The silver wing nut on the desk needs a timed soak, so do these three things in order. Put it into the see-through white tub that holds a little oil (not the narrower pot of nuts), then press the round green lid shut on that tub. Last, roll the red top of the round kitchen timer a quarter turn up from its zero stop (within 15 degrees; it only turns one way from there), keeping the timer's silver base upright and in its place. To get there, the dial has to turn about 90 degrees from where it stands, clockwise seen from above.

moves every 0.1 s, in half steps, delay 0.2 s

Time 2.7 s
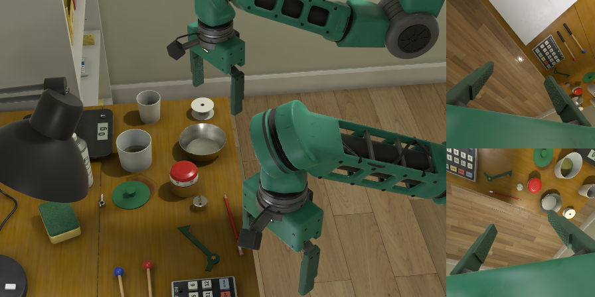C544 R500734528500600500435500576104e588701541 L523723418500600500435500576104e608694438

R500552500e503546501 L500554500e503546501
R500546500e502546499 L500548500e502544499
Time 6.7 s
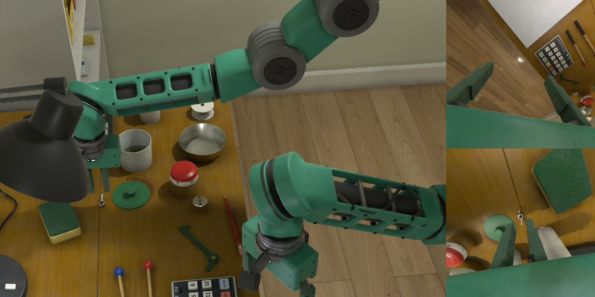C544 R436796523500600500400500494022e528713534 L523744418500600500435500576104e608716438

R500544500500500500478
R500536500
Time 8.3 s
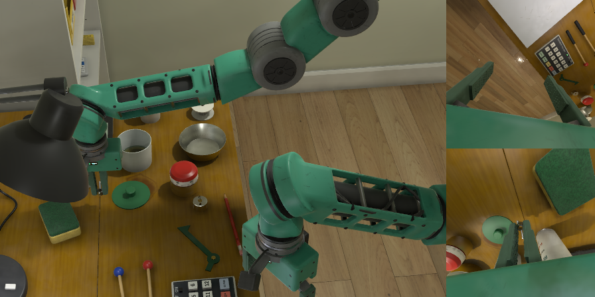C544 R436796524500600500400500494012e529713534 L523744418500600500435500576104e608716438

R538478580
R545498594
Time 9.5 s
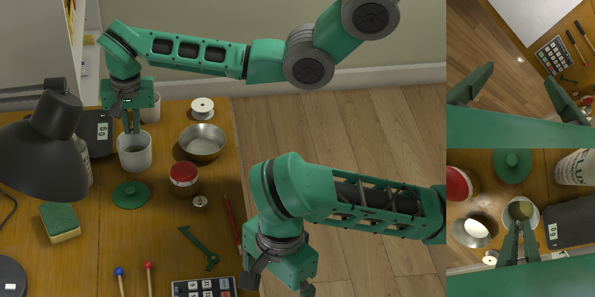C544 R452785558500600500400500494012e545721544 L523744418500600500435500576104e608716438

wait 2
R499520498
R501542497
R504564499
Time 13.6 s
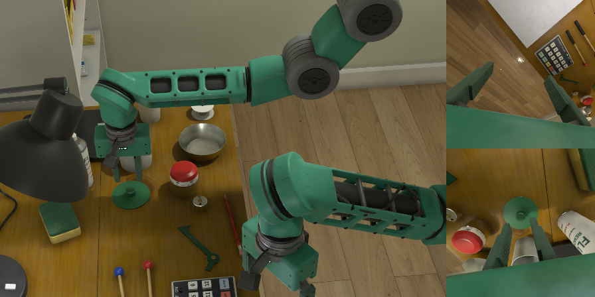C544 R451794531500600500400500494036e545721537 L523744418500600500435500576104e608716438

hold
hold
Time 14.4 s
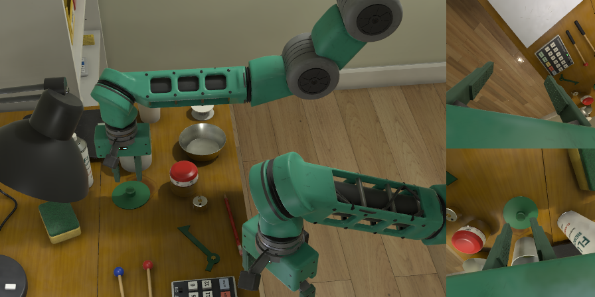C544 R451794531500600500400500494036e545721537 L523744418500600500435500576104e608716438

R500542500500500500475
R500536500
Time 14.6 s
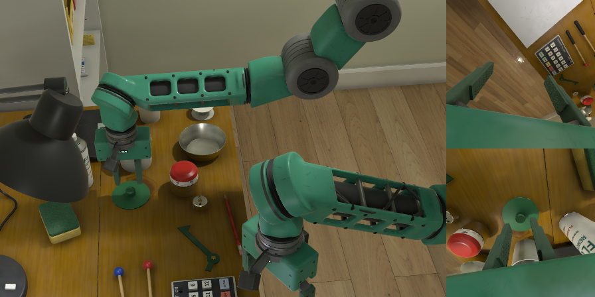C544 R451798531500600500400500494036e544721537 L523744418500600500435500576104e608716438

R500528500
R500516500
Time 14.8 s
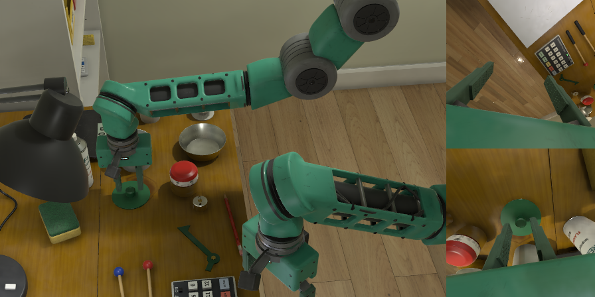C544 R451803531500600500400500494036e544721537 L523744418500600500435500576104e608716438

R500506500
hold
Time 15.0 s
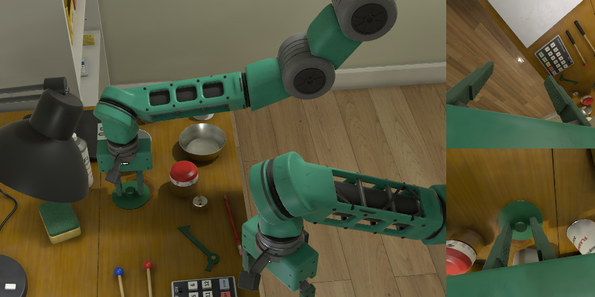C544 R451806531500600500400500494034e543721537 L523744418500600500435500576104e608716438

hold
hold
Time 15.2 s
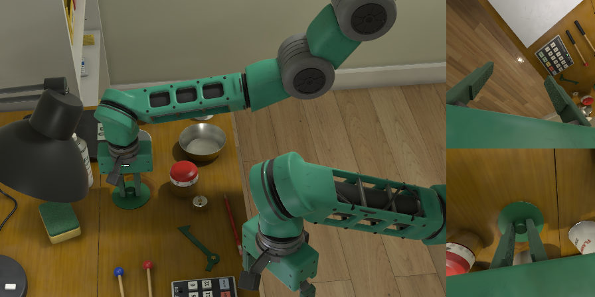C544 R451807531500600500400500494022e543721537 L523744418500600500435500576104e608716438

R500480500
R500456500
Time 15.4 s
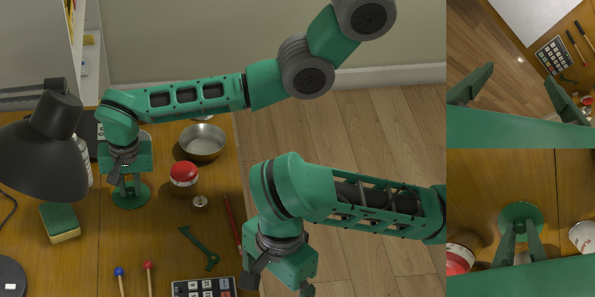C544 R451807531500600500400500494021e543721537 L523744418500600500435500576104e608716438

R498432501
R501416502
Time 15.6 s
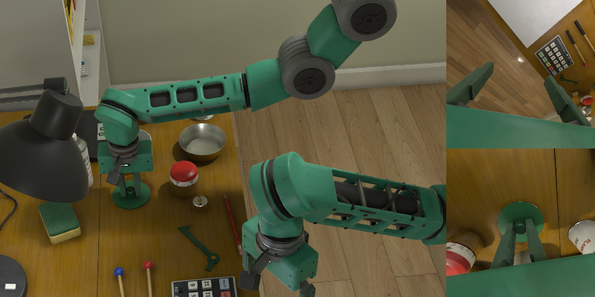C544 R451805531500600500400500494021e543721537 L523744418500600500435500576104e608716438

R500410513
R501420532
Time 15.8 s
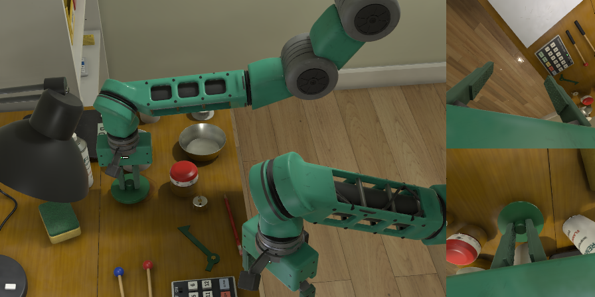C544 R451799531500600500400500494021e545722537 L523744418500600500435500576104e608716438

R501450561
R502478587
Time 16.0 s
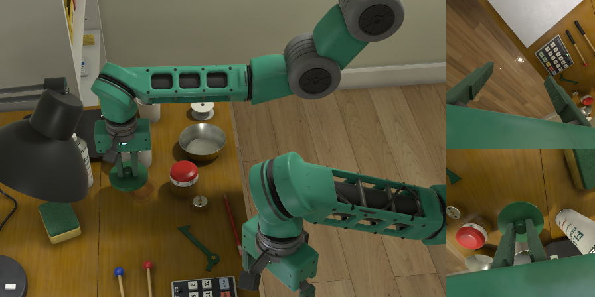C544 R451789531499600500400499494021e546721537 L523744417500600500435500576104e608716438

R506500596
R504506590
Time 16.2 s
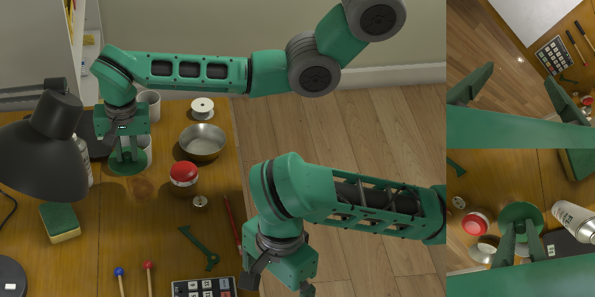C544 R451783537500600500400500494021e546721538 L523744417500600500435500576104e608716438

R502504570
R500502547
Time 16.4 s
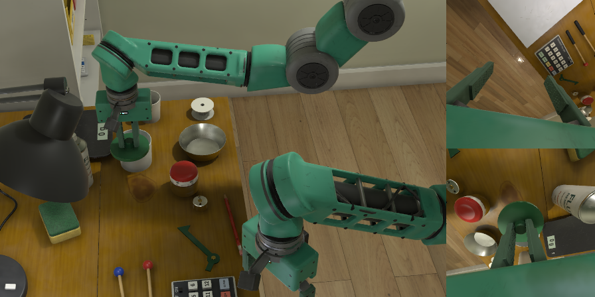C544 R452783547500600500400500494021e546721541 L523744418500600500435500576104e608716438

R499502522
R500502506
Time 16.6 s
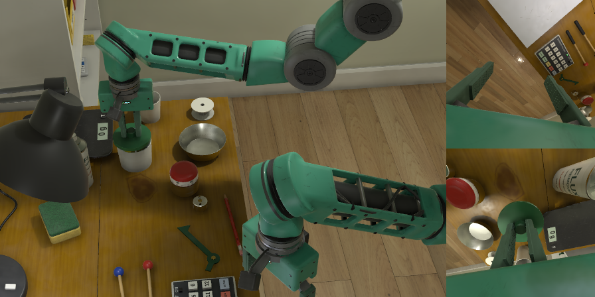C544 R452783555500600500400500494021e546721543 L523744418500600500435500576104e608716438

hold
hold
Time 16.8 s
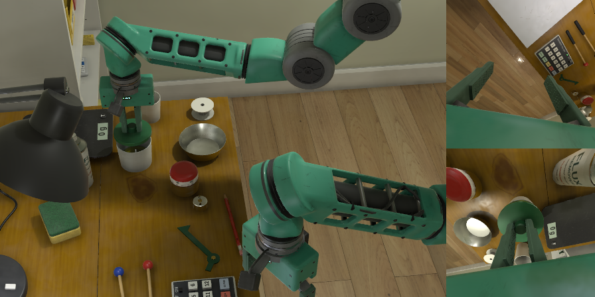C544 R452783558500600500400500494021e545720544 L523744418500600500435500576104e608716438

hold
hold
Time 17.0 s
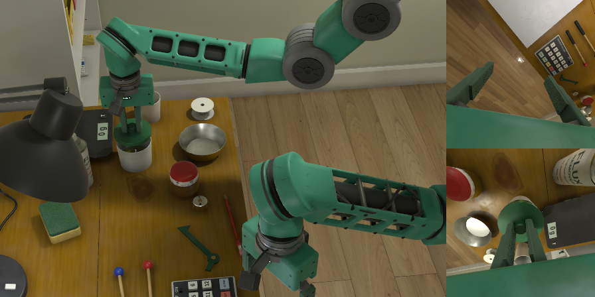C544 R452783558500600500400500494021e545720544 L523744418500600500435500576104e608716438

hold
R500514500
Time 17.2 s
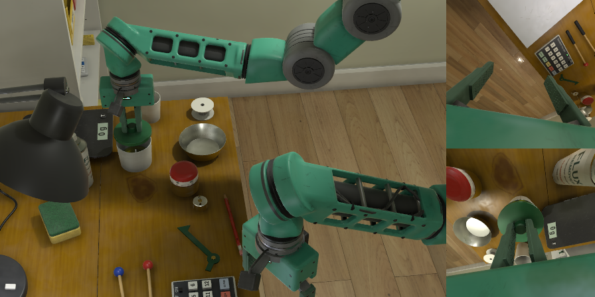C544 R452783558500600500400500494021e545720543 L523744418500600500435500576104e608716438

R500528500
R500532500
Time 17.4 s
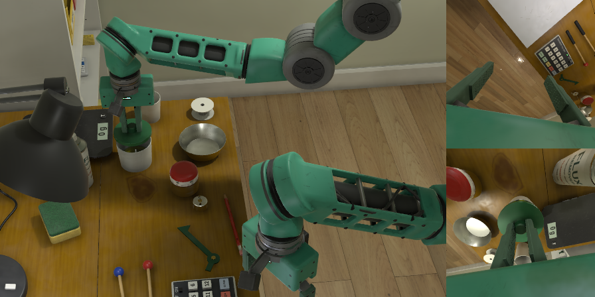C544 R452783558500600500400500494021e545720543 L523744418500600500435500576104e608716438

R500524500
R502520499
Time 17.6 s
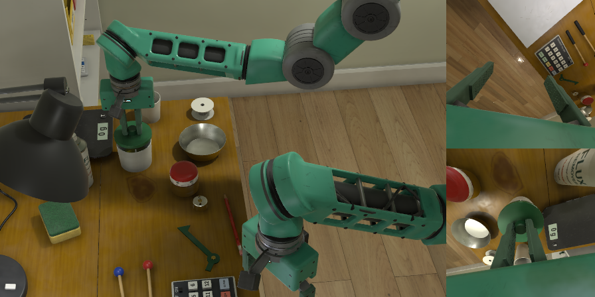C544 R452786558501600500400501494021e545721544 L523744418500600500435500576104e608716438

R506522500
R508522499
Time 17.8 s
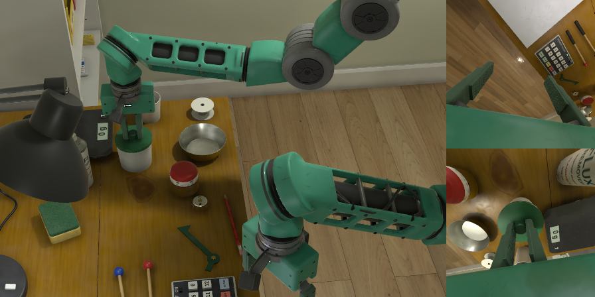C544 R452789558500600500400500494021e545721544 L523744418500600500435500576104e608716438

R512528498
R515528499
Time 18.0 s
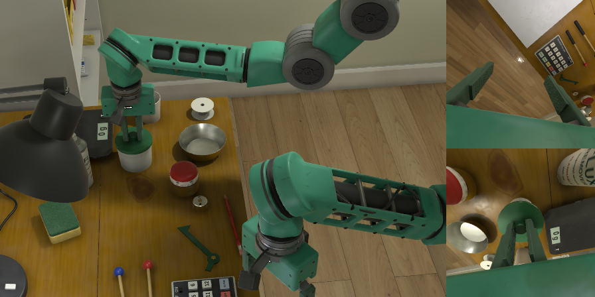C544 R452790558500600500400500494021e545721543 L523744418500600500435500576104e608716438

hold
hold
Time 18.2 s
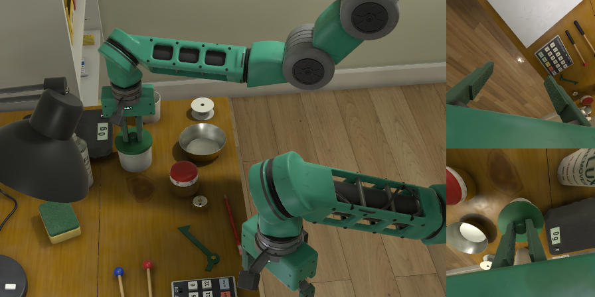C544 R452790558500600500400500494021e546721543 L522744418500600500435500576104e608716438

hold
hold
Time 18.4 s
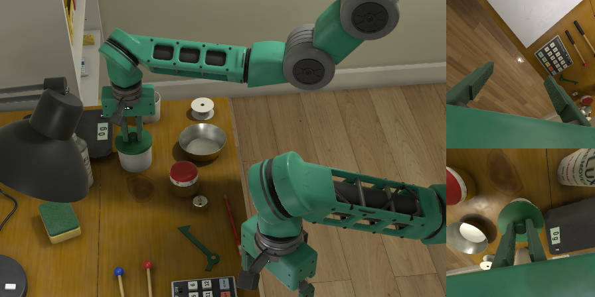C544 R452790558499600500400499494021e546721543 L522744418500600500435500576104e608716438

hold
R508516499
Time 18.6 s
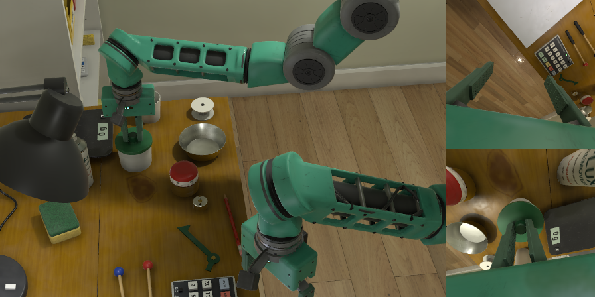C544 R452790558499600500400499494021e546721543 L522744418500600500435500576104e608716438

R503506501499500498514
R500504500500500500512
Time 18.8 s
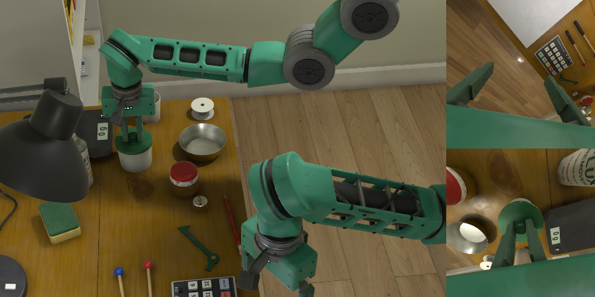C544 R452790558499600500400499494021e546721543 L522744418500600500435500576104e608716438

R500504500500500500500
hold
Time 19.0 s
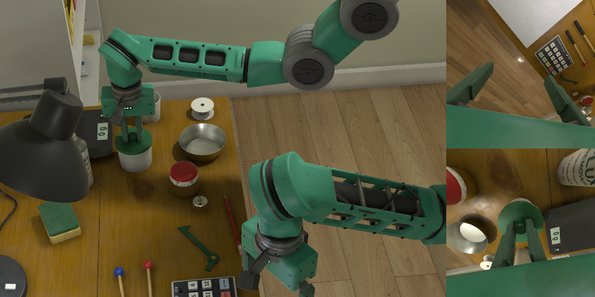C544 R452790558500600500400500494021e545721544 L523745418500600500435500576104e608716438

hold
hold
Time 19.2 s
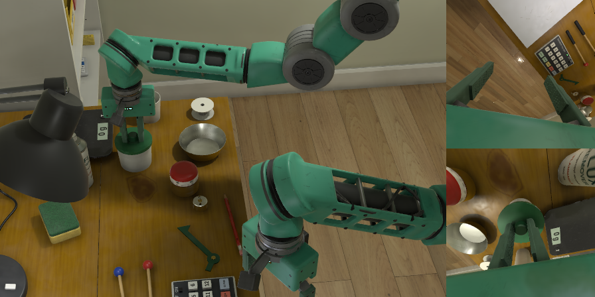C544 R452791557500600500400500494029e545721544 L523744418500600500435500576104e608716438

hold
hold
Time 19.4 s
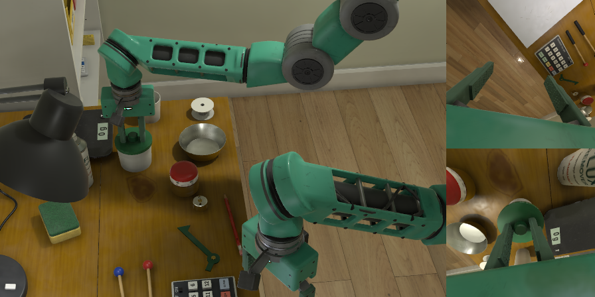C544 R452791558500600500400500494033e545721544 L523744418500600500435500576104e608716438

hold
R500482500
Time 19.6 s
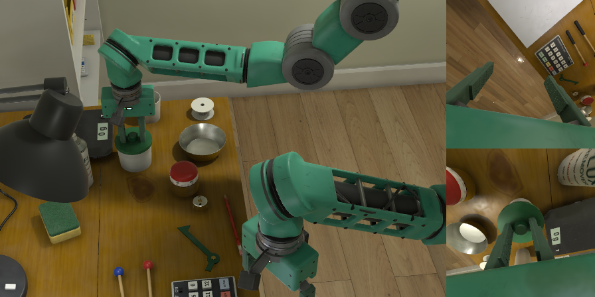C544 R452791558500600500400500494033e545721544 L523744418500600500435500576104e608716438

R502464499
R502442499
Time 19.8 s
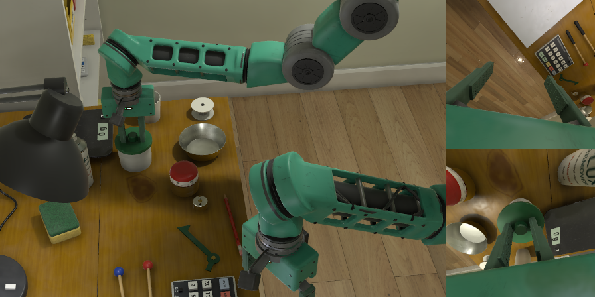C544 R452791558500600500400500494033e545721544 L523744418500600500435500576104e608716438

R507434495500500500540
R520444484500500500540
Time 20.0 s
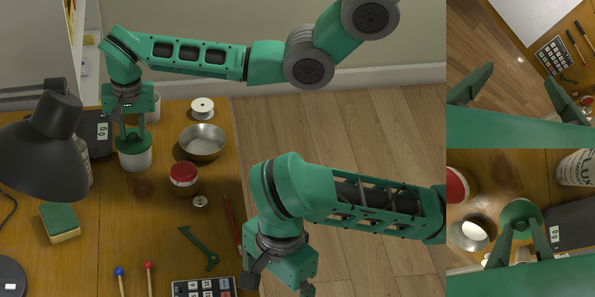C544 R452787558500600500400500494033e546721543 L523744418500600500435500576104e608716438

R536468472499500498540
R555502458499500498540
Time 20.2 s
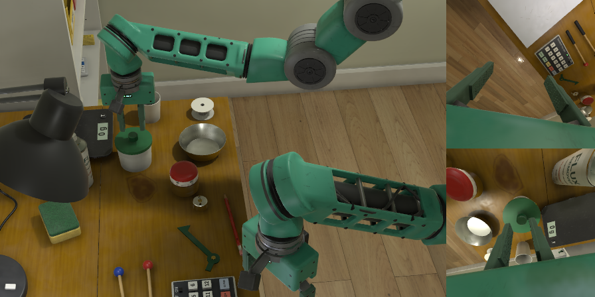C544 R452780557499600500400499494033e546721543 L523744418500600500435500576104e608716438

R567522450500500500540
R575534444499500498540
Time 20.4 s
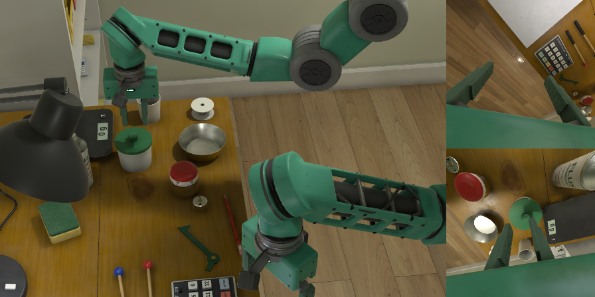C544 R456776555499600500400499494033e550721542 L523744418500600500435500576104e608716438

R575536444499500498533
R567532450
